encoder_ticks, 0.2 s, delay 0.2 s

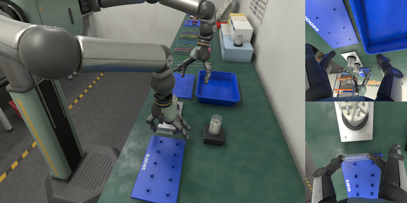R joints 93 29 -110 90 -65 5 152, 561 -122 40, 1 13 -99, 100 1 1, 58, tips 0 -40 145, 23 90 139, 0 36 146, -23 87 140. L joints 97 25 -115 55 -71 39 -80, 643 202 106, -15 -34 -93, 92 -39 0, 105, tips 0 62 145, 23 -102 129, 0 -61 147, -23 -102 129. Torso joints 717. Base. Camera 664 -664 568, -21 79 -58, 97 24 -3
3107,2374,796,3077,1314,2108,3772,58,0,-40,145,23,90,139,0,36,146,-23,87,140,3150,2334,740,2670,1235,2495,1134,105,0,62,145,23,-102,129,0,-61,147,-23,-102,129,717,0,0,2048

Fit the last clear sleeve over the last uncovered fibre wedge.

3097,2456,817,3093,1362,2143,3713,43,0,-35,144,23,93,137,0,29,146,-23,87,140,3150,2334,740,2670,1235,2495,1134,106,0,63,145,23,-102,129,0,-61,147,-23,-102,129,717,0,0,2048
